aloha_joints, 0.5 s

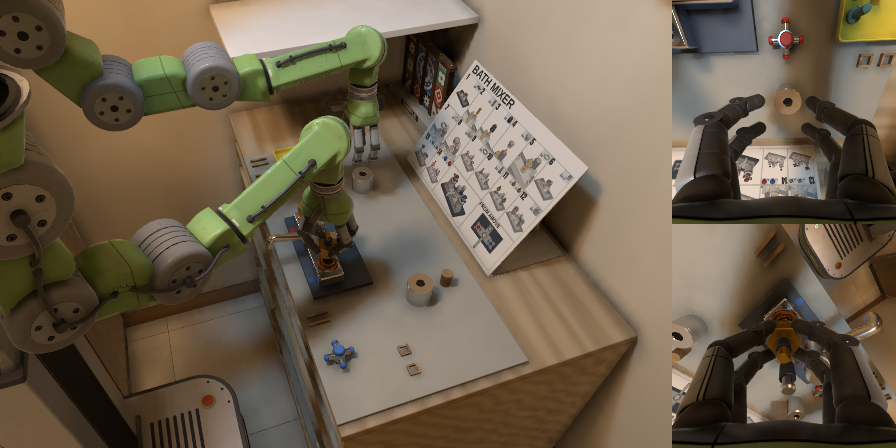R joints -23 -8 65 51 128 138 11, 487 -21 119, 0 0 -100, -76 64 0, 15, tips 19 -15 146, 18 15 146, -18 15 146, -18 -16 146. L joints 2 30 47 19 41 -120 -55, 643 218 135, -2 -1 -100, 6 100 -1, 44, tips 18 31 147, 18 -29 146, -18 -30 146, -18 30 147. Torso joints 833. Base. Camera 280 -682 896, 22 66 -72, 95 -32 0
[0.038, 0.528, 0.814, 0.338, 0.718, -2.093, -0.952, 0.35, 0.018, 0.031, 0.147, 0.018, -0.029, 0.146, -0.018, -0.030, 0.146, -0.018, 0.030, 0.147, -0.409, -0.131, 1.127, 0.891, 2.228, 2.408, 0.195, 0.12, 0.019, -0.015, 0.146, 0.018, 0.015, 0.146, -0.018, 0.015, 0.146, -0.018, -0.016, 0.146, 0.833, 0.000, 0.000, 0.000]

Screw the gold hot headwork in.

[0.047, 0.642, 0.556, 0.335, 0.592, -1.858, -1.020, 0.44, 0.018, 0.036, 0.146, 0.018, -0.036, 0.146, -0.018, -0.035, 0.146, -0.018, 0.035, 0.147, -0.408, -0.131, 1.128, 0.889, 2.228, 2.410, 0.193, 0.00, 0.017, 0.011, 0.132, 0.021, -0.026, 0.120, -0.015, -0.024, 0.122, -0.015, 0.023, 0.122, 0.834, 0.000, 0.000, 0.000]
